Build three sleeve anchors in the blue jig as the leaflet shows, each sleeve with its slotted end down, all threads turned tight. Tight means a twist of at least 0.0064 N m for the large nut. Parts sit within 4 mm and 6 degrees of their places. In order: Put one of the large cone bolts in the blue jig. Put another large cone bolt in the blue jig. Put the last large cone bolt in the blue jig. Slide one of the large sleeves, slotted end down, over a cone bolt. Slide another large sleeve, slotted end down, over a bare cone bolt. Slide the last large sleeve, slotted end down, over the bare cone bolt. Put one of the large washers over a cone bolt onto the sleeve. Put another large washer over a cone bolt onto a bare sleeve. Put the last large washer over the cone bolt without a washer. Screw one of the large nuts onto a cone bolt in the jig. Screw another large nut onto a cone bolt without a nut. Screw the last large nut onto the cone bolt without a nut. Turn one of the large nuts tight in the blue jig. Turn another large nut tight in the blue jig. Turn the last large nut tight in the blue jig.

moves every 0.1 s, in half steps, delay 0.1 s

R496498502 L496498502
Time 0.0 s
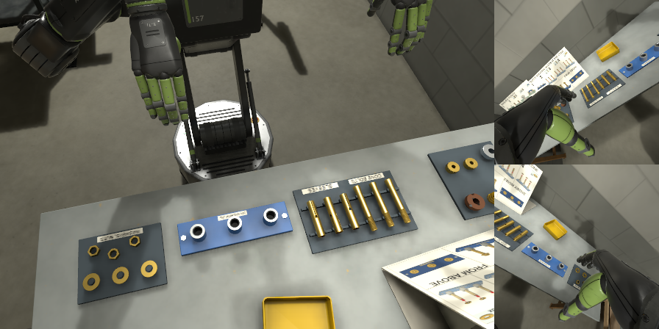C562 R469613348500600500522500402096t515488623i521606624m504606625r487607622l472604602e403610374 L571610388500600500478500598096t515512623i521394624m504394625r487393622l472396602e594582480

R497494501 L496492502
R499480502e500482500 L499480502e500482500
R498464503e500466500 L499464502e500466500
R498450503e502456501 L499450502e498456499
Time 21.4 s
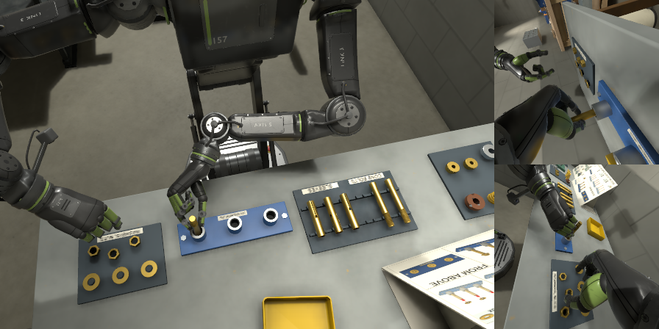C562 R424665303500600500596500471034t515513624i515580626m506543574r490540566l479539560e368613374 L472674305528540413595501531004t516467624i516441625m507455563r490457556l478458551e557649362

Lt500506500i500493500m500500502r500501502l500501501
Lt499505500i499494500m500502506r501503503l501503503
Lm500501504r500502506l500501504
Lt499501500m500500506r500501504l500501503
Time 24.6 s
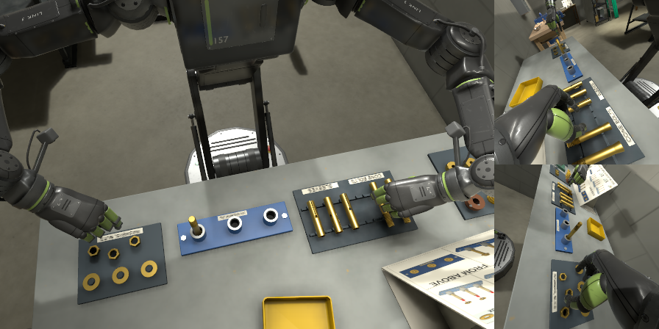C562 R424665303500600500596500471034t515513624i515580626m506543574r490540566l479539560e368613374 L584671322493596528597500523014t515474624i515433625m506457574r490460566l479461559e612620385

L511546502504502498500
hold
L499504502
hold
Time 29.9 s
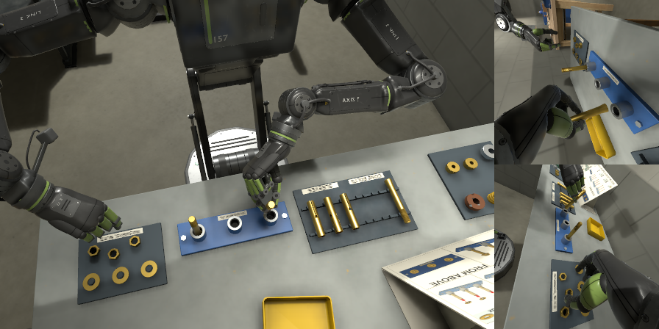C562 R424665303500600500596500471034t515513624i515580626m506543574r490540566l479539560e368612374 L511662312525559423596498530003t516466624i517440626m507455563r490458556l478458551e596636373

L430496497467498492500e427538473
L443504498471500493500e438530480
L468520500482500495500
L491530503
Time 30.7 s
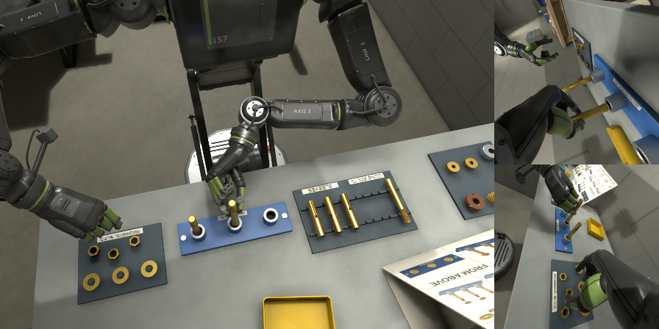C562 R424665303500600500596500471034t515513624i515580626m506543574r490540566l479539560e368613374 L494666311529534411595500531003t516466624i517440626m507455563r490458556l478458551e578649369

L501498503
L499498502
L498498503
L498498503
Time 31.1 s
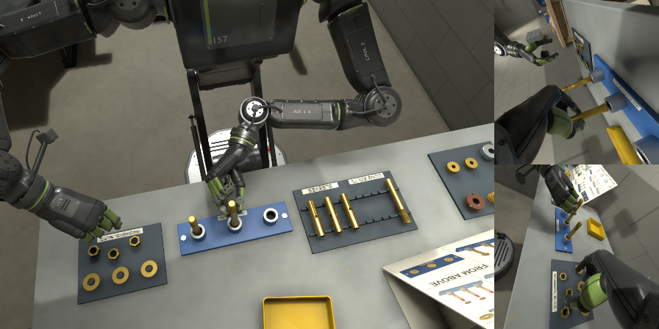C562 R424665303500600500596500471034t515513624i515580626m506543574r490540566l479539560e368613374 L494666310529534411595500531003t516466624i517440626m507455563r490458556l478458551e578649369

L499502502
L499506502
L501508503
L501508503
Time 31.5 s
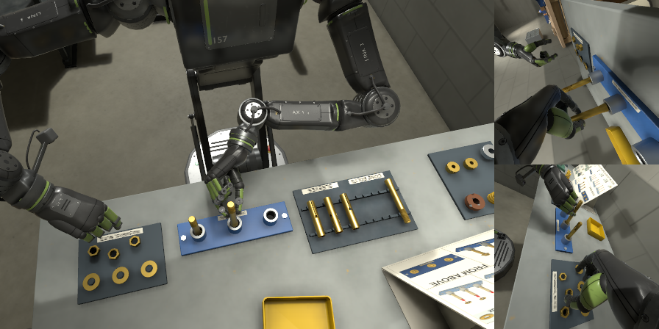C562 R424665303500600500596500471034t515513624i515580626m506543574r490540566l479539560e368613374 L493667310529534411595500531003t516466624i517440626m507455563r490458556l478458551e578649369

hold
L502500504
hold
hold
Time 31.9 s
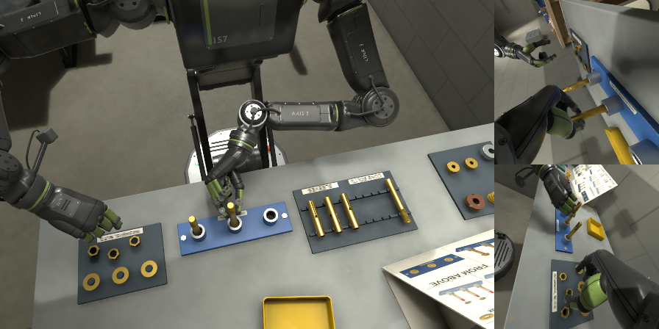C562 R424665303500600500596500471034t515513624i515580626m506543574r490540566l479539560e368613374 L493668310529534411595500531003t516466624i517440626m507455563r490458556l478458551e578650370

L503512502501500506500
L506524502503500509500
L506524502
L503516502
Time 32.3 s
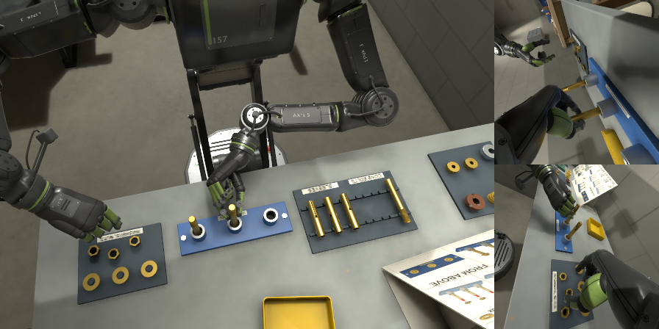C562 R424665303500600500596500471034t515513624i515580626m506543574r490540566l479539560e368613374 L494672310528537411595503531003t516466624i517440626m507455563r490458556l478458551e579652372

L501508503
Lt502490497i501512495r500499500
hold
hold
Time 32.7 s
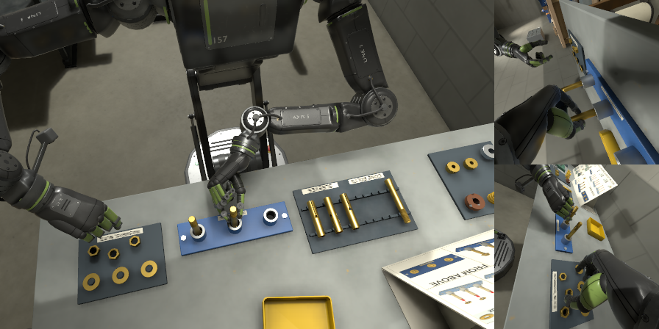C562 R424665303500600500596500471034t515513624i515580626m506543574r490540566l479539560e368613374 L494674310528537411595503531003t516466624i516441625m507455563r490458556l478458551e579653373

Lt501492498i501508498
Lt500497499i500502499
Lt500501500i500499500
Lt500503500i500497500
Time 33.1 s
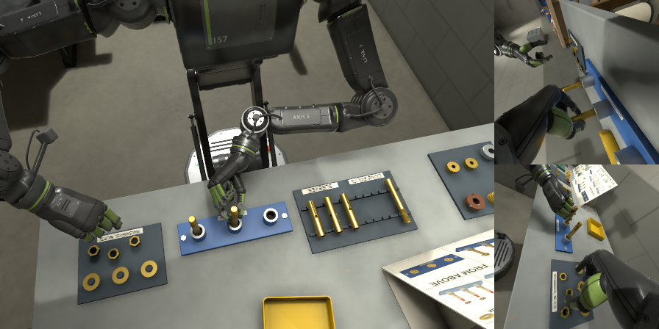C562 R424665303500600500596500471034t515513624i515580626m506543574r490540566l479539560e368613374 L494674310528537411595503531005t516468625i516441625m507455563r490457556l478458551e579653373

Lt500504500i500495500
Lt499506500i499493500m500502503r500502503l500502504
Lt499504500i499495500m500501504r500502506l500501503
Lm500501509r500500505l501502505
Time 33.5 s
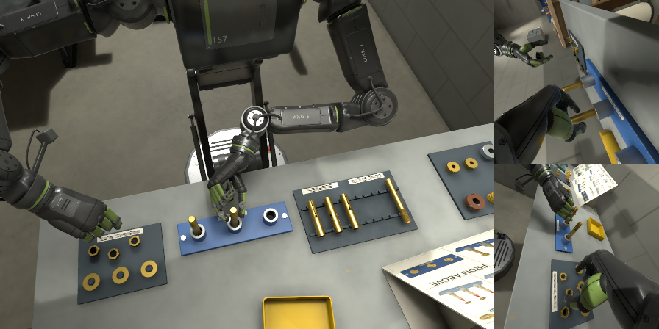C562 R424665303500600500596500471034t515513624i515580626m506543574r490540566l479539560e368613374 L494674310528537411595503531012t516473625i515434625m507456565r490459558l478459553e579653373

L502498504r500500503l500500503
L500494514r500500502l500500503
L498488525m500500502r500500502l500500502e498498496
L503484538506500502500m499500502r500500502
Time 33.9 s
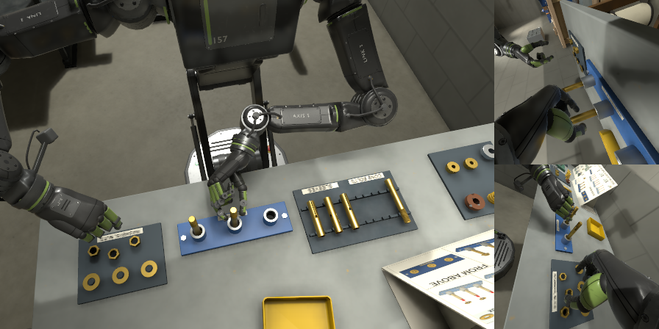C562 R424665303500600500596500471034t515513624i515580626m506543574r490540566l479539560e368613374 L494673312528537411595503531014t515474625i515433625m507457572r490459563l478460557e579653373

L519480544512500503500r500500502l501500501
L549484531523502506500l501500501
L579488512530502508500r500501501
L593492502535502509500r500501501l500501501
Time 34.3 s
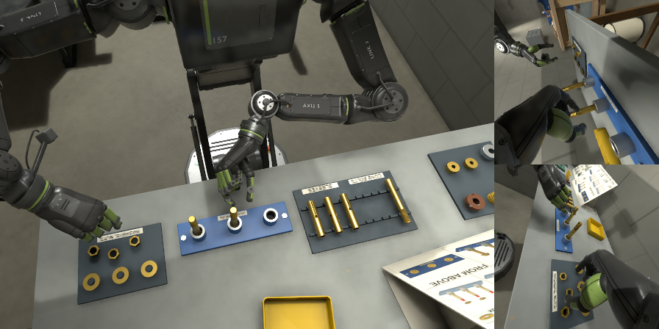C562 R424665303500600500596500471034t515513624i515580626m506543574r490540566l479539560e368613374 L500671319525549416595502530014t515474625i515433625m506457574r490459565l479460558e584651374

L593494502535502509500e586430529
L592494504535502509500
L590492505538502508500
L590492505538502508500
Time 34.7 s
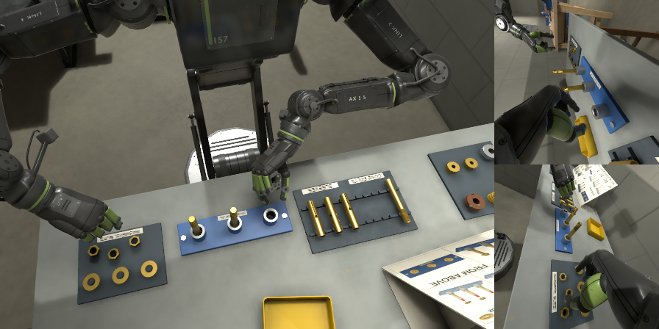C562 R424665303500600500596500471034t515513624i515580626m506543574r490540566l479539560e368613374 L520671320520570431596501529014t515474625i515433625m506457574r490460566l478461559e604637381

L593494505537502510500
L593496505537502510500
L593494505537502510500
L592494504537502510500
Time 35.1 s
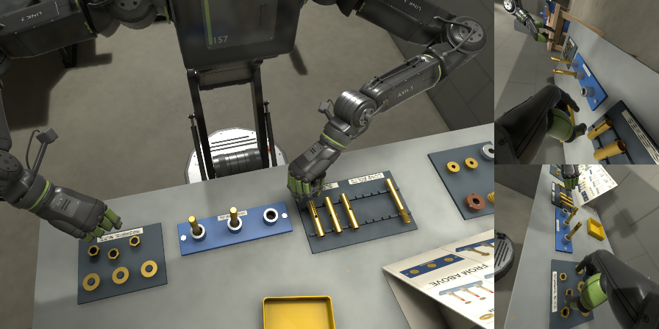C562 R424665303500600500596500471034t515513624i515580626m506543574r490540566l479539560e368613374 L540670321514587452596500528014t515474625i515433625m506457574r490460566l478461559e616621392

L589498504537502510500
L590500502538502508500
L588498501538502508500
L587496503537502510500
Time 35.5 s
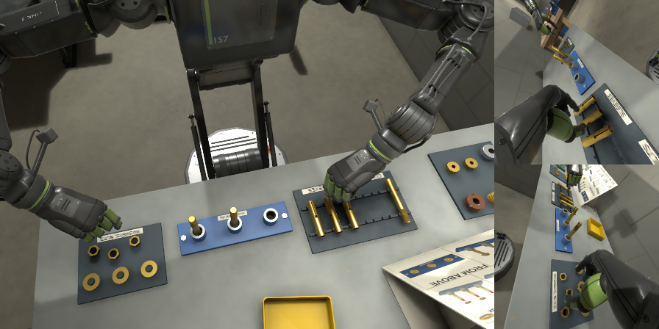C562 R424665303500600500596500471034t515513624i515580626m506543574r490540566l479539560e368613374 L559671323507597477596499526014t515474625i515433625m506457574r490460566l478461559e621614399

L586498505537502510500
L586498505535502509500
L585500502535504509500e487498469
Re501498498 L587500500536504507500e478496457
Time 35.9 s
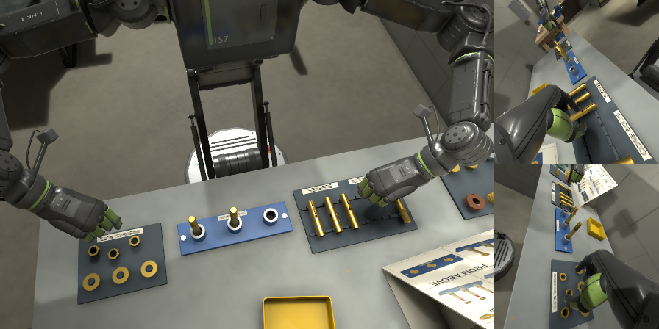C562 R424665303500600500596500471034t515513624i515580626m506543574r490540566l479539560e368613374 L577670324499600503597500525014t515474625i515433625m506457574r490460566l478461559e620615398

L587500500536502507500e472502448
L580506503533502508500e467506444
Re499500497 L566520506528502504500
L541534503516502501500
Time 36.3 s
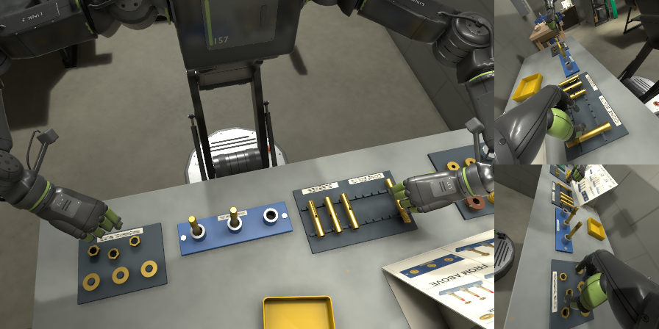C562 R424665303500600500596500471034t515513624i515580626m506543574r490540566l479539560e368613374 L595672325492596528597501523014t515474625i515433625m506457574r490460566l478461559e615615388

L515548503507500500500
L503536502504500498500
hold
hold
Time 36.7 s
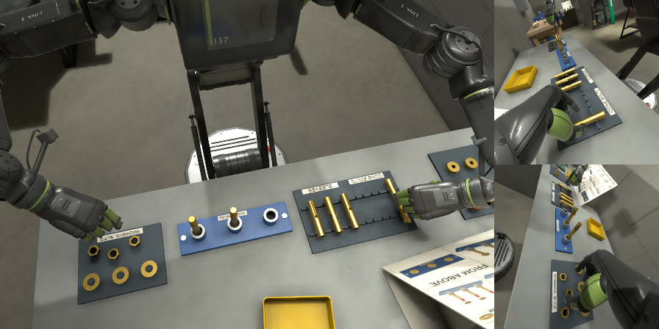C562 R424665303500600500596500471034t515513624i515580626m506543574r490540566l479539560e367612374 L599679325492594534597500523014t515474625i515433625m506457574r490460566l478461559e610620382

hold
L502518497
L503536492
L502538494
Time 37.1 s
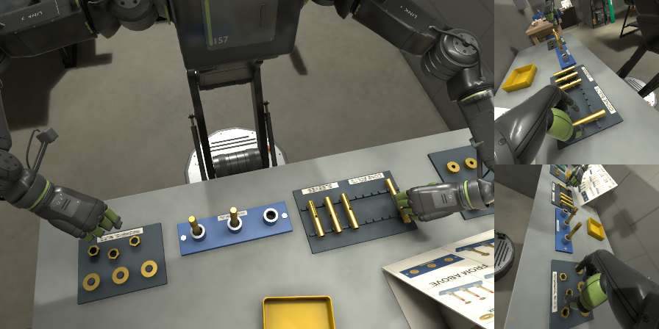C562 R424665303500600500596500471034t515513624i515580626m506543574r490540566l479539560e367612374 L599682325492594534597500523014t515474625i515433625m506457574r490460566l478461559e609620381

L503528499
L502514504
hold
hold
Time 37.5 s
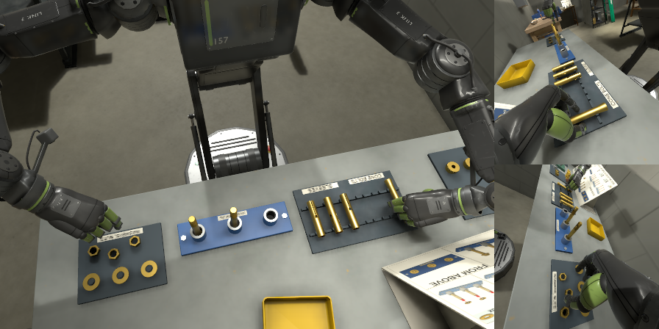C562 R424665303500600500596500471034t515513624i515580626m506543574r490540566l479539560e367612374 L599687324492594534597500523014t515474625i515433625m506457574r490460566l478461559e606624378

hold
L499500502
L497502501
hold
hold
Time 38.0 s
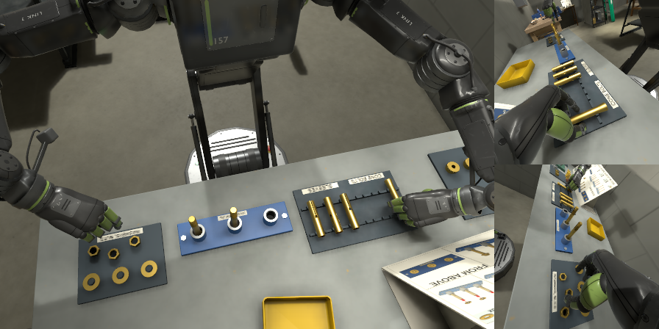C562 R424665303500600500596500471034t515513624i515580626m506543574r490540566l479539560e367612374 L599687324493594534597500523014t515474625i515433625m506457574r490460566l478461559e606624378

L499498504
hold
hold
Lt500494500i500504500
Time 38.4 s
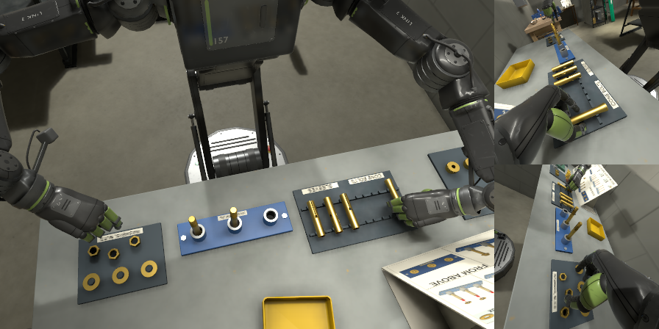C562 R424665303500600500596500471034t515513624i515580626m506543574r490540566l479539560e367612374 L599688324493594534597500523014t515474625i515433625m506457574r490460566l478461559e606624378

hold
Lt500494500i500504500
Lt500495500i500504500
Lt500495500i500504500
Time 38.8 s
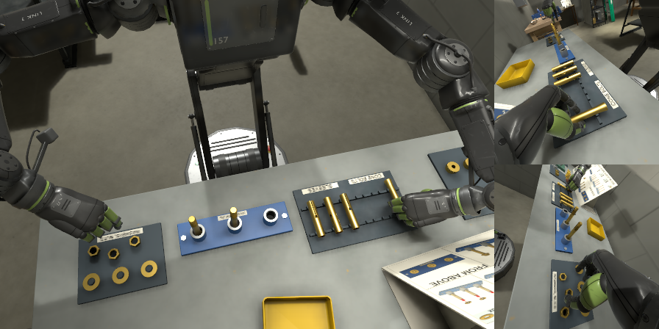C562 R424665303500600500596500471034t515513624i515580626m506543574r490540566l479539560e367612374 L599688324493594534597500523006t515468625i515436625m506457574r490460566l478461559e606624378

Lt499500499i500505500
Li501505500
Lt500494498i500503499
Lt501488497i501506497m500500498r500499498l501500498
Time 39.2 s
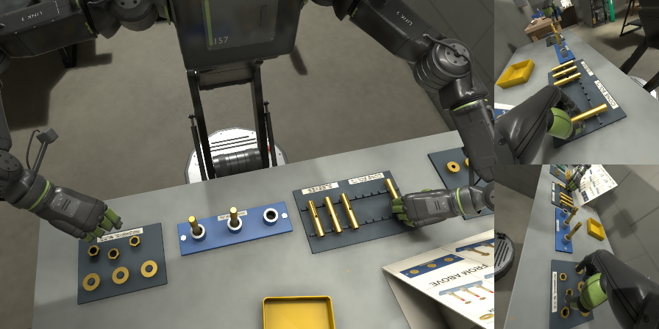C562 R424665303500600500596500471034t515513624i515580626m506543574r490540566l479539560e367612374 L599688324493594534597500523005t515468624i516440626m506457574r490460566l478461559e606624378

Lt501484496i501509496m501500497r500500497
Lt501487496r500500497l501499497
Lt501488497i502511497m500500497r500500497
Lm500500497r500500497l501499498
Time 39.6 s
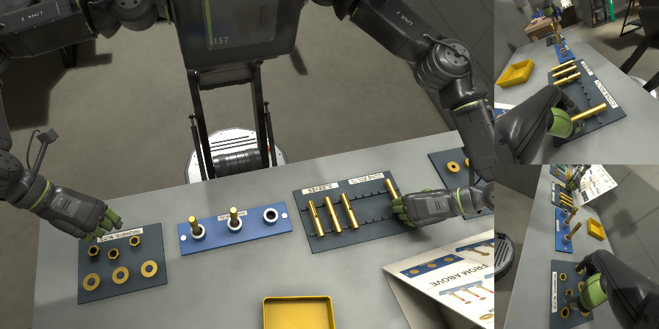C562 R425665303500600500596500471034t515513624i515580626m506543574r490540566l479539560e367612374 L599688324493594534597500523002t515465624i516440625m507457571r490460563l479460556e606624378

Lm500500497r500500497l500500498
hold
L499496502m500500497r500499497l500500498
L498486503
L498470503497500501500m500500497r500499498l500499498
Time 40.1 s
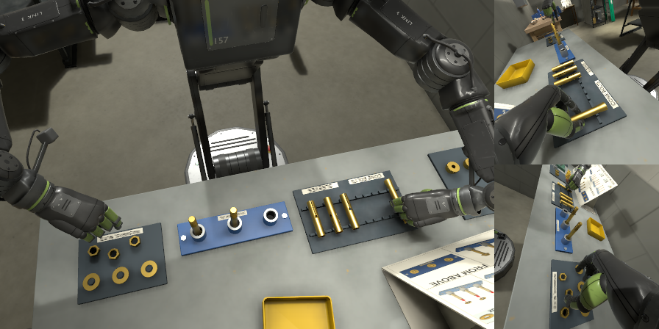C562 R424665303500600500596500471034t515513624i515580626m506543574r490540566l479539560e367612374 L599688324493594534597500523002t515465625i516440625m507456567r490460559l479460554e606624378

L498446503489500498500
L494430506483500496500t502488496m500499498r500499498l500499498e542458545
L482434505477498494500
L464450503473498494500
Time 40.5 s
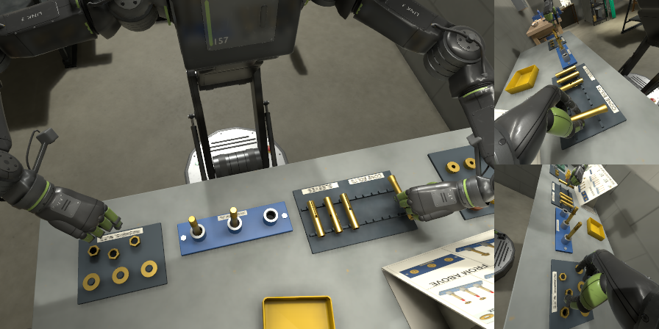C562 R424665303500600500596500471034t515513624i515580626m506543574r490540566l479539560e367612374 L598678324494596527597499522002t515465625i516440626m507456564r490459557l478459552e613618385

L444470501470498492500m500499499r499499499
L431482499465498491500
L425484498462498492500
L425484498462498492500
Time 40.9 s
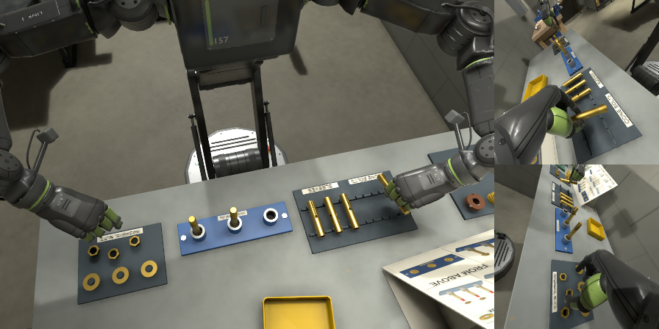C562 R424665303500600500596500471034t515513624i515580626m506543574r490540566l479539560e367612374 L587671323501600505597498524003t515465624i516440626m507455563r490458556l478459551e620614397

L423482499463498490500e511490527
L424482502463500490500e506488516
L425484500464500493500e503492509
L427488502464498493500
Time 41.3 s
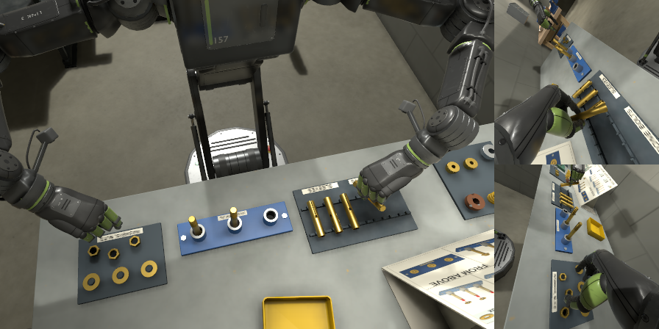C562 R424665303500600500596500471034t515513624i515580626m506543574r490540566l479539560e368612374 L571668321509597478597497526003t515465624i516440626m507455563r490457555l478459551e622613403

L427488502463498490500
L424486502463500490500
L424488502462500492500
L428490500462500492500
